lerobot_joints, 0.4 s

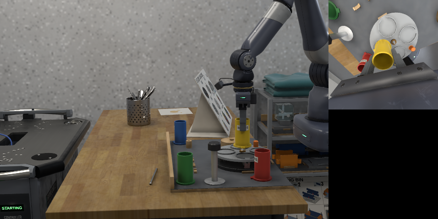R joints -17 29 109 0 42 29, 399 106 163, 0 0 -100, -21 -98 0, 49. Torso joints 520. Base. Camera 752 1704 534, -5 -98 -19, -100 6 -3
{"j1.pos": -17.3, "j2.pos": 29.4, "j3.pos": 108.6, "j4.pos": -0.1, "j5.pos": 42.1, "j6.pos": 29.4, "grip.pos": 45, "t1.pos": 519.8, "forward.pos": 0.0, "left.pos": 0.0, "turn_left.pos": 0.0}

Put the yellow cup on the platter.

{"j1.pos": -19.9, "j2.pos": 30.0, "j3.pos": 109.8, "j4.pos": 0.0, "j5.pos": 39.9, "j6.pos": 26.7, "grip.pos": 40, "t1.pos": 519.8, "forward.pos": 0.0, "left.pos": 0.0, "turn_left.pos": 0.0}
